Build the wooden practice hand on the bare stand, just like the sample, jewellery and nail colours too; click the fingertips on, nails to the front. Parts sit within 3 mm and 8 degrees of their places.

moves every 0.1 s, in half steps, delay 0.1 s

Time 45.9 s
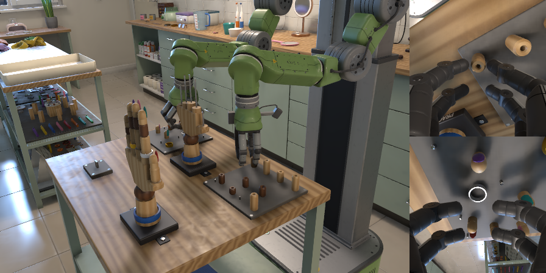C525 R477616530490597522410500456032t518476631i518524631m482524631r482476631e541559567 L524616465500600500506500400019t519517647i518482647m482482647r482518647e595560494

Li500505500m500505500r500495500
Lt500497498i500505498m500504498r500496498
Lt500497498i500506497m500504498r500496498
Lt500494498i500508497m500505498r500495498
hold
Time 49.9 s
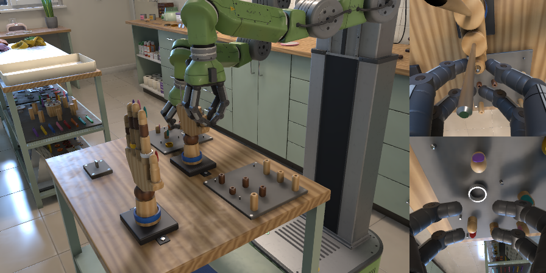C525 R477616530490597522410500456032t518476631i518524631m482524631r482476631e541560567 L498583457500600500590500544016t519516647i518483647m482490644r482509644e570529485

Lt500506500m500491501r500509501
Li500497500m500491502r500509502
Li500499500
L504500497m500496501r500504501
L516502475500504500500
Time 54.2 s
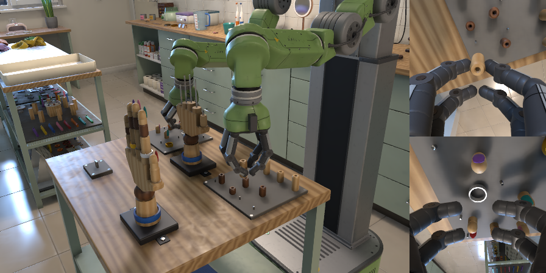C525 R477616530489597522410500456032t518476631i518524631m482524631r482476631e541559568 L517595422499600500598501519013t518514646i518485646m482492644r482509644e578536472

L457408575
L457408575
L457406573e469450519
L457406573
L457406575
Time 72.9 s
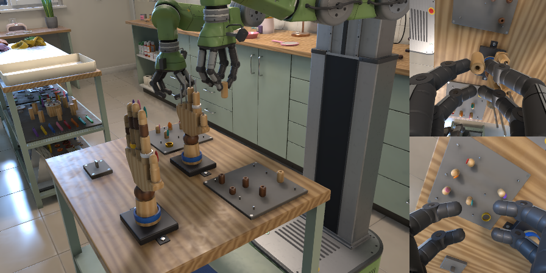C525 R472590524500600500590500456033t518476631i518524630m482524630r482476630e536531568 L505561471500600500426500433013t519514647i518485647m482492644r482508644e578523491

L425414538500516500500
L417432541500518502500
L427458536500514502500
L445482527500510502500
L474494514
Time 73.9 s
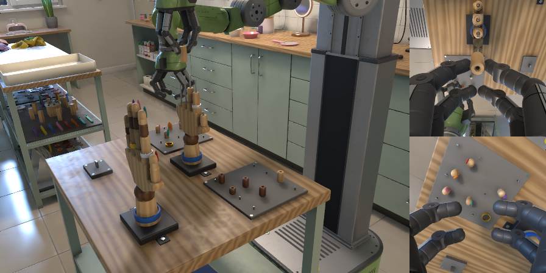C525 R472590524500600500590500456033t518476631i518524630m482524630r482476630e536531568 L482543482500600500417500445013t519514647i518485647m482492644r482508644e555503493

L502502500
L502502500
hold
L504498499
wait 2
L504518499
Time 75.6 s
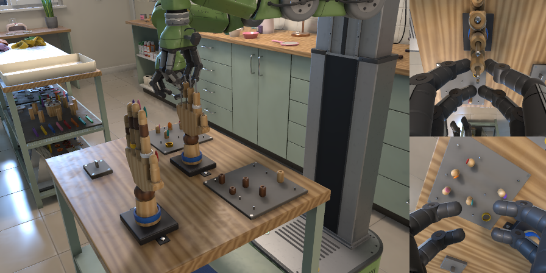C525 R472590524500600500590500456033t518476631i518524630m482524630r482476630e536531568 L482567481499600500417500444013t519514647i518485647m482492644r482508644e558520493

Lt500502500i500498500m500497500r500503500
Lt500502500i500498500m500497500r500503500
Lt500506500i500494500m500493501r500507501
Lt500506500m500491502r500509502
Li500497500m500491502r500509502
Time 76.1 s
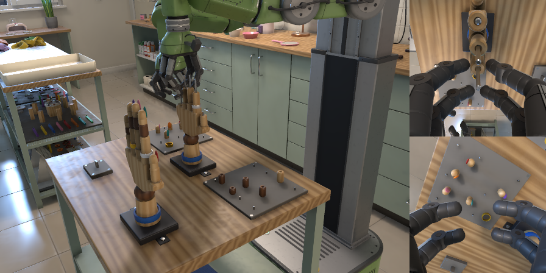C525 R472590524500600500590500456033t518476631i518524630m482524630r482476630e536531568 L482570481499600500417499444020t519518647i518481647m482488645r482512645e558521493

hold
L502494500
L502474500t500500499m500498500r500502500
L504450499
L512420496
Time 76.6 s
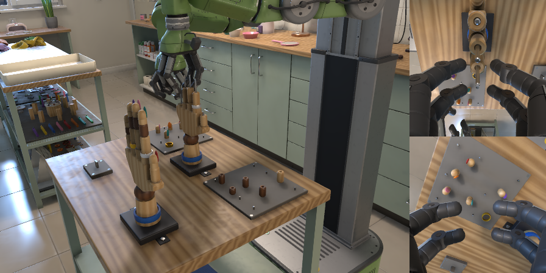C525 R472590524500600500590500456033t518476631i518524630m482524630r482476630e536531568 L482568481499600500417499445028t519522647i518478647m482479646r482521646e558520493

R502500498 L522402488500498500500
R500514484500496500500 L552428472500492500500
R496532464500490500500 L580472453500484498500
R491552441500482500500 L593516445502482498500
R486568423498476500500 L593546445502482498500
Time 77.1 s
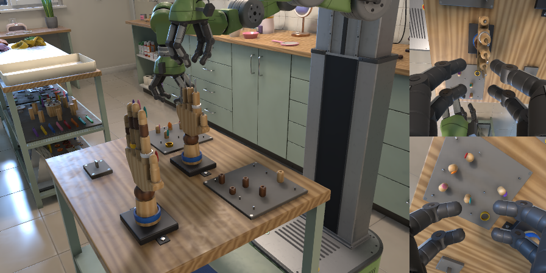C525 R471594521500600500591500459033t518476631i518524630m482524630r482476630e534532565 L492550475498600500420498439028t519522646i518478647m482478646r482522646e566511491

R485578417498476500500 L587566448499484496500
R484578424498478502500 L582574453499486496500
R490564447498484502500 L580576455500484498500
R496546472498490502500 L580576457500484498500
R500524490 L582574457500484498500
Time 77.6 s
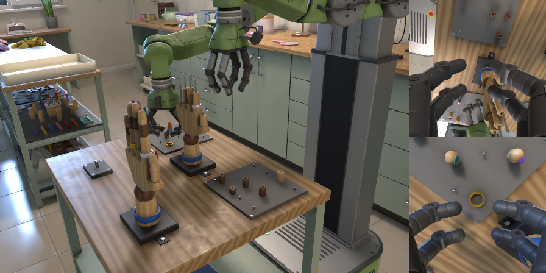C525 R467614501501600501597499478033t518476631i518524630m482524630r482476630e523535551 L515567461499600500431499428028t519522646i518478647m482478646r482522646e585525490

R502506498496498503500 L580576457500484498500
L575578460500484498500
L567584463500484498500
R500498502500500500500 L550596472500490500500
L530602483498496500500
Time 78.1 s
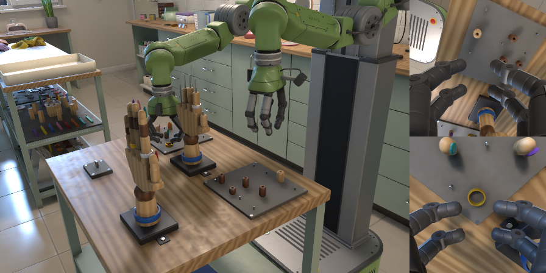C525 R467617500500600500598500480033t518476631i518524630m482524630r482476630e522535550 L536589449500600501443501418028t519522646i518478647m482478646r482522646e599537491

L513582494
L504556499
L500528502
hold
hold
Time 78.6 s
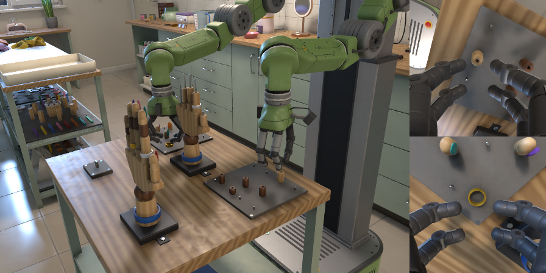C525 R467617500500600500598500480033t518476631i518524630m482524630r482476630e522535550 L540609447501600500444501417028t519522646i518478647m482478646r482522646e602545493

hold
hold
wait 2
L500496502
hold
hold
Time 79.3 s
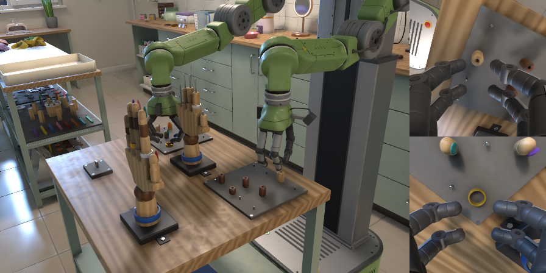C525 R467617500500600500598500480033t518476631i518524630m482524630r482476630e522535550 L540608447500600500444500417028t519522646i518478647m482478646r482522646e602545493

hold
R500516502
R500532502t500504500i500497500m500497500r500503500
R502534502t500506500i500492500m500495500r500505500
R502524500i500495500
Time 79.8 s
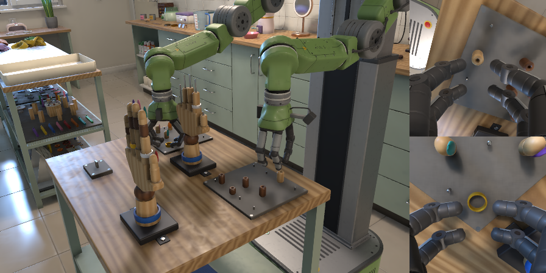C525 R466622500501600500598500480029t518478631i518523630m482523630r482478630e521536550 L540608447500600500444500417028t519522646i518478647m482478646r482522646e602545493

R502514502t500503500i500495500m500495500r500505500
Rt500502500i500495500m500495500r500505500
Rt500497500i500499500m500499500r500501500
Rt500499499i500497498m500498498r500502498
L500500502
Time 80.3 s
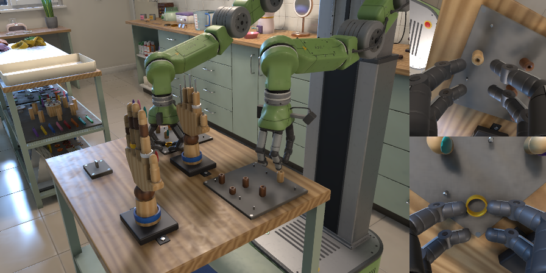C525 R467624500500600500598500480021t518480630i518518631m482517630r482483630e521537549 L540608447500600500444500417028t519522646i518478647m482478646r482522646e602545493

Rt500503499i500496499m500497499r500503499
hold
R502494502
R502476502t500503500m500498500r500502500
R500450502i500496499
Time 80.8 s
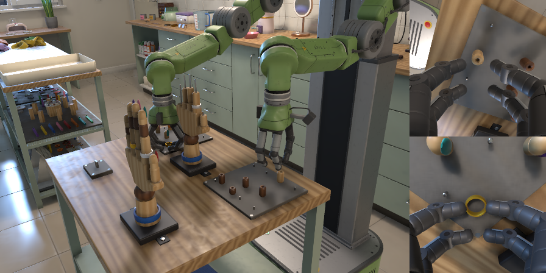C525 R467623500500600500598500480020t518481630i518517630m482514629r482486629e521537549 L539608447500600500444500417028t519522646i518478647m482478646r482522646e602545493

R500416502t500503499
R500388500
R504374497
R507376495502504500500
R505398491502530498500e495450491 Le498502498
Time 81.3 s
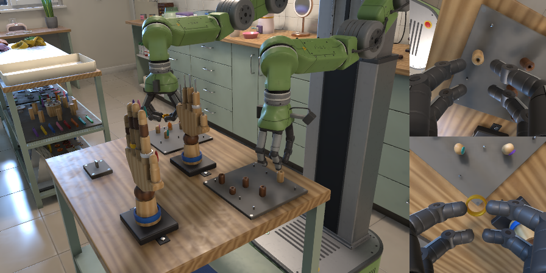C525 R467597499500600499598500480019t518482630i518517631m482513629r482488629e524531552 L540608447500600500444500417028t519522646i518478647m482478646r482522646e602545493

R500422488502560498500e490462487
R502438488502574500500e492476485
R504444487500578500500e494482487
R506442487500578500500e494482487
R510444486500578498500e494482485
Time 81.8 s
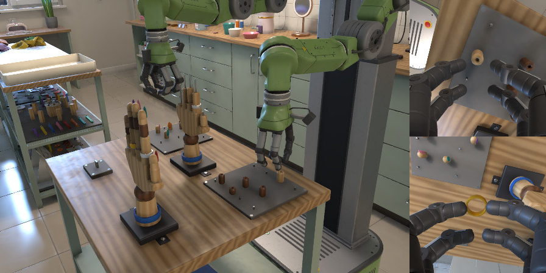C525 R467577496500600500569500428019t518482630i518517631m482513629r482488629e523523550 L539608447500600500444500417028t519522646i518478647m482478646r482522646e602545493

R514448486500578498500e495484483
R516452483500578500500e498484484
R519456481500578500500
R523462480500578498500
R527470478500578498500
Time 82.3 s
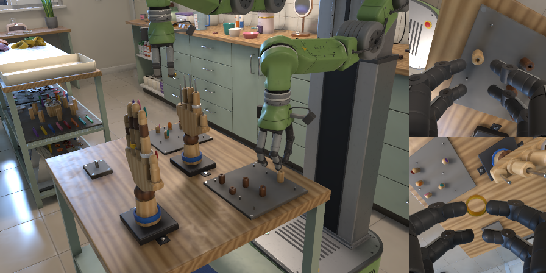C525 R471564491500600500501500400019t518482630i518517631m482513629r482488629e523519546 L539608447500600500444500417028t519522646i518478647m482478646r482522646e602546493

R529476475500578500500
R532482473500578500500i500495498m500499500r500501500
R534484470500574500500e509494480
R531492475500560500500e507494483
R524496482500542500500e504496487
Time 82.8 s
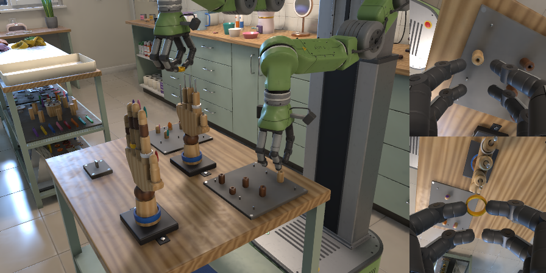C525 R479559483500600500435500424019t518481630i518516631m482512629r482488629e525519541 L539608447500600500444500417028t519522646i518478647m482478646r482522646e602545493

R513498492500522498500e501496494
Re500496498
hold
hold
hold
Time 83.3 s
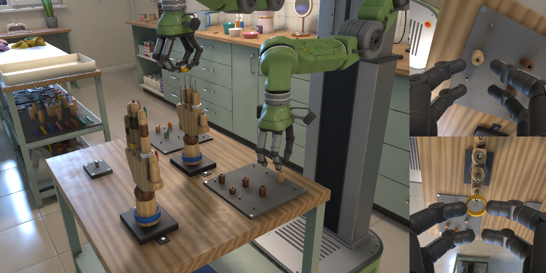C525 R482559481501600500425501434019t518481630i518516631m482512629r482488629e526518540 L539608447500600500444500417028t519522646i518478647m482478646r482522646e602545493

hold
hold
R501498504
hold
R500498502500502500500
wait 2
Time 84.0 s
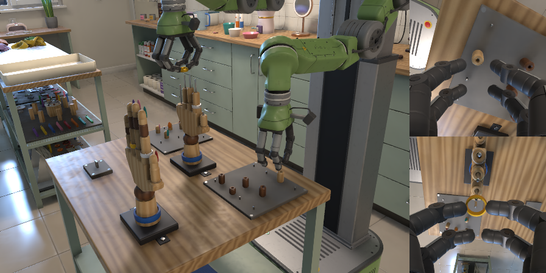C525 R481558481501600500425501434019t518481630i518516631m482512629r482488629e526518540 L539608447500600500444500417028t519522646i518478647m482478646r482522646e602545493

R502512502498500502500
R504524501499500504500
R502536502
R500548502
R501562504
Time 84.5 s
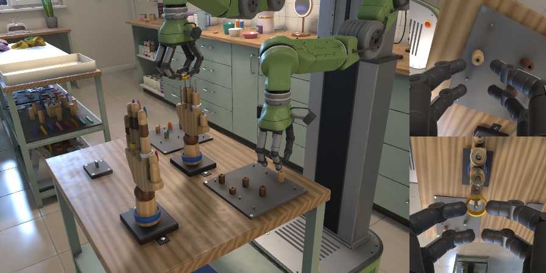C525 R482565481499600500425499434019t518481630i518516631m482512629r482488629e527522540 L540608447500600500444500417028t519522646i518478647m482478646r482522646e602545493

R501566504t500502500i500496498
R500556502t500501500i500499499
R502538502t500499500i500501500m500501500r500499500
R502518502t500499499m500502500r500498500
Rt500498499i500502500m500503500r500497500
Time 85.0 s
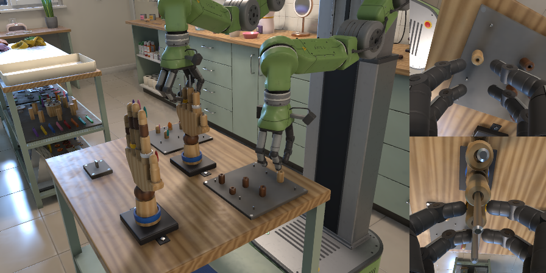C525 R482579481499600500424499434021t518480631i518518631m482512629r482488629e528531542 L539608447500600500444500417028t519522646i518478647m482478646r482522646e602545493

Rt500497500i500503500m500503500r500497500
Rt500495500i500506500m500508501r500492501
Rt500497500m500509501r500491501
Rr500492501
Rm500504501
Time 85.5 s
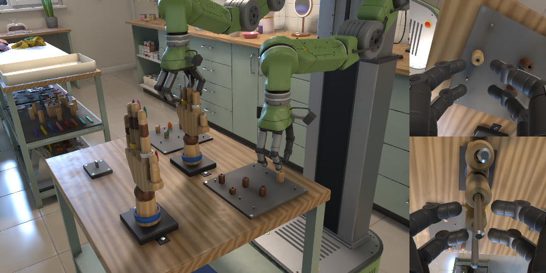C525 R481579481499600500424499434031t518476630i518523631m482521630r482480630e528531542 L539608447500600500444500417028t519522646i518478647m482478646r482522646e602545493

R502494502m500502501r500498501
R503472504
R501446506 L500502502
R498416512500498500500m500501500 L499518504
R497400521500492500500t500503501i500497500m500498500r500503500 L497536507t500498500i500504499m500502500r500498500
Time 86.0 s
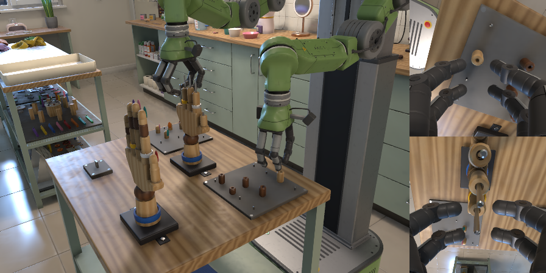C525 R482571481499600500425499434032t518476630i518524631m482523631r482476631e528529542 L539609447500600500444500417028t519522646i518478647m482478646r482522646e602545493

R494426525500464500500t500503500i500497499m500497499r500503499 L499538506t500492500i500506499m500508500r500492500
R492466526502436500500i500498500m500498500r500502500 L501530504t500491500i500505500m500505500r500496500
R490490524502426500500i500497499m500498499r500502499 L502516502t500496500i500504500m500505500r500495500
R492498524502424500500t500502499i500496499m500497499r500504499 Lt500497500i500504500m500505500r500495500
R492504526500424500500t500499500i500499500m500499500r500501500 Li500502499m500502499r500498499
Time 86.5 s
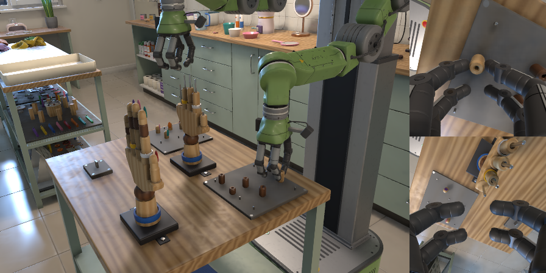C525 R479559487499600499463499407026t518479630i518521630m482521630r482479630e527519544 L539617448500600500444500417015t519515646i518483647m482484646r482516646e601548493

R494510525500424500500t500500501i500501501m500501501r500499501 Lt500495498i500505498m500505498r500495498
R496516525500422502500i500502501
R498520527502422502500 Lt500495498i500507498m500504499r500496499
R499526531502424500500
R501532532500424500500 L500496502
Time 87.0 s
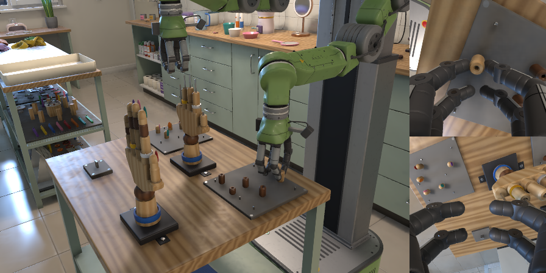C525 R478563494499600499535500406026t518479631i518521631m482521631r482479631e528518549 L539617448500600500444500417013t519513646i518484646m482490645r482510645e601548493

R503538534500424500500 L500478502
R504542536502424500500 L497454505
R503540534500422500500 L480426513
R505536532500422500500 L461404524500502500500
R507534531500424502500 L447400535502504500500
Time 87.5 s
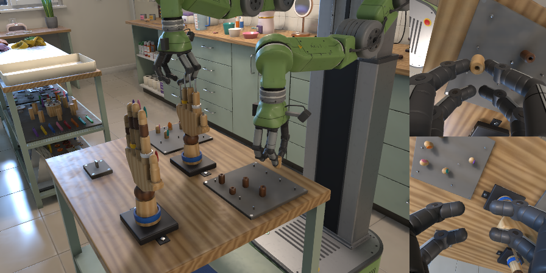C525 R478574503500600499589499455026t518479631i518521631m482521631r482479631e532522556 L536605449500600500444500417013t519513646i518485646m482491645r482509644e601545493

R507534531500424502500e515524520 L435402540502504500500e474474492
R507536533500424500500 L432404543500504500500
R509536535500424500500e516526522 L430404543502504498500
R508534537500424502500 L430404543502506498500
R508536539500424502500 L432406545
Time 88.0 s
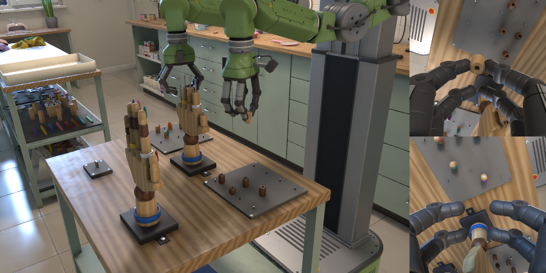C525 R480584512500600499597500526026t518479631i518521631m482521631r482479631e536527563 L518578460501600500441500419013t519513646i518485646m482491645r482509644e589534490

R508536539500424500500e516522522 L432406545500504502500
R506534542502424500500 L432406545500506502500
R504534542500422502500 L426414546
R502534542500422502500e516520522 L419428551502504500500
R501536544500424500500 L410460558502506500500
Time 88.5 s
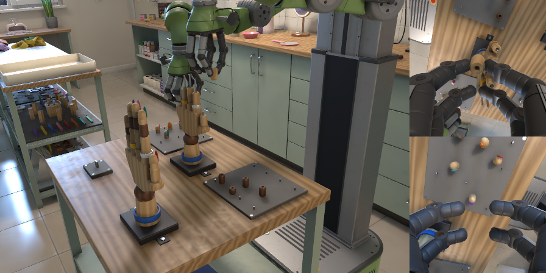C525 R481594523500600500554500584026t518479631i518521631m482521631r482479631e542532570 L498554473501600500437500422013t519513646i518485646m482491645r482509644e572515490

R499536547500424500500 L408490559500506502500
R497540549500424502500 L426510546
R497544549500424502500 L450518532500502502500
R497542545500424500500 L478512516
R498538539502428500500 L496504503
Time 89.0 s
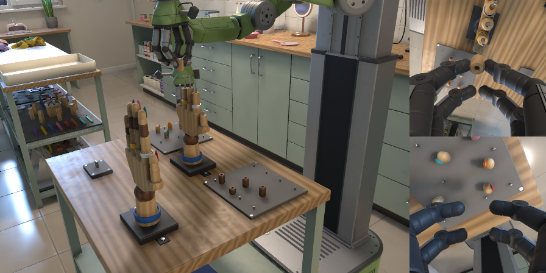C525 R480605536500600499485500599026t518479631i518521631m482521631r482479631e546535576 L478553486502600500434502425013t519513646i518485646m482491645r482509644e553507494

R500534526502446502500
R498526514500468502500
R501514506500484500500
R500504502
hold
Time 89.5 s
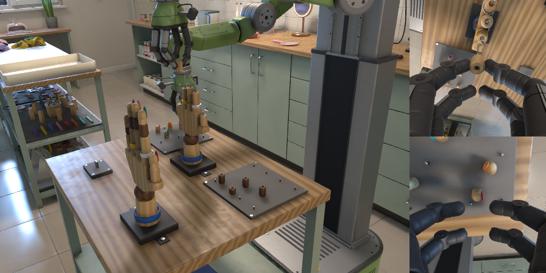C525 R479612541500600500450500587026t518479631i518521631m482521631r482479631e546537577 L478553486501600500434501425013t519513646i518485646m482491645r482509644e552508494

hold
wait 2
R504498497 L506500499
R504498497
hold
L504498499
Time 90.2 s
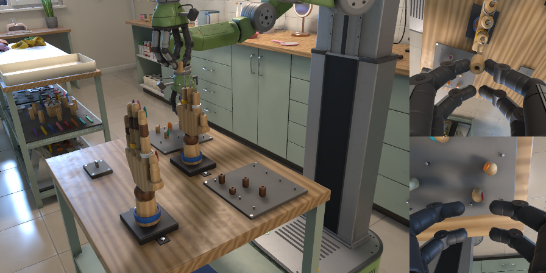C525 R479612541500600500451500587026t518479631i518521631m482521631r482479631e546537577 L478554485501600500434501425013t519513646i518485646m482491645r482509644e553508494

L504498499
hold
L502506500
L502524500502500498500
L500536500503500495500
R502498500 L500534498503500495500
L502532500
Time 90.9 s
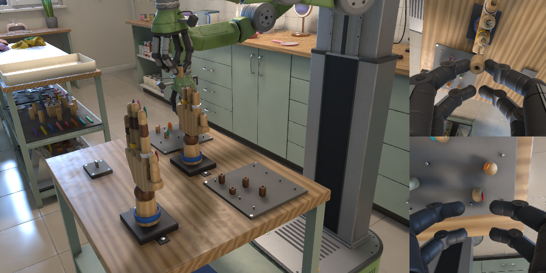C525 R479612541500600500451500587026t518479631i518521631m482521631r482479631e546537577 L478558486503600502434503425013t519513646i518485646m482491645r482509644e552510494

L504532499
L504538501
L504550499
R502510500 L504552499t500498499i500503499
R500530502500502500500 L502538500t500499500i500501500
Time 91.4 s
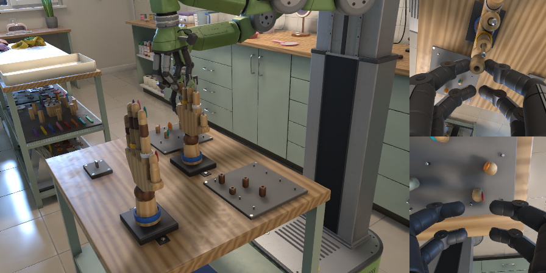C525 R479612541500600500451500587026t518479631i518521631m482521631r482479631e546537577 L478569486504600503434505425013t519513646i518485646m482491645r482509644e552515493

R500538502t500506500i500495500m500495500r500505500 L502520500t500501500i500499500m500499500r500501500
R502534500 L502506500t500502500i500498500m500498500r500502500
R502524500498502502500i500495500m500495500r500505500 Lt500502500i500498500m500497500r500503500
Rt500503500i500495500m500495500r500505500 Lt500503500i500497500m500496500r500504500
R504500501500500500500i500495500m500495500r500505500 Lt500506500i500495500m500491501r500508501
